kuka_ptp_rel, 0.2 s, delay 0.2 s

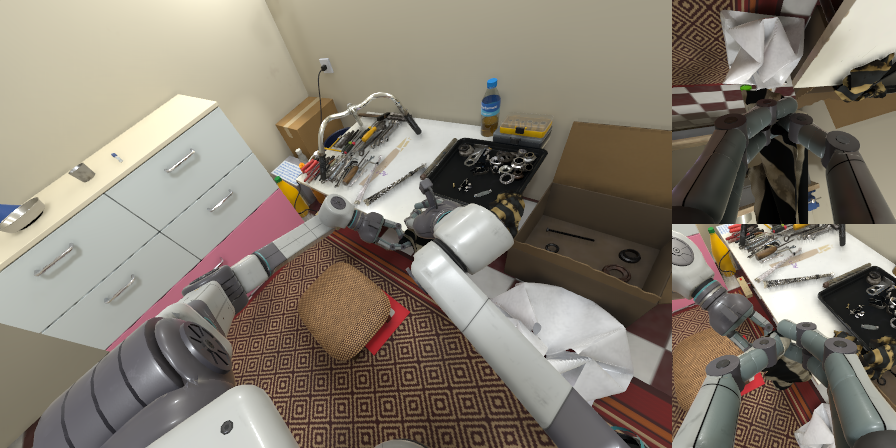R joints 62 -14 -67 85 13 -56 103, 619 344 647, 40 71 -58, 88 -47 3, 0, tips 0 -4 145, 12 2 147, -12 6 145. L joints 26 56 -14 70 -65 61 -28, 620 430 454, 34 -66 -66, 94 24 25, 0, tips 0 2 145, 12 4 144, -12 -3 148. Torso joints 22. Camera 320 71 1123, 26 65 -71, 66 -66 -36

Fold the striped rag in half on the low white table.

; hold
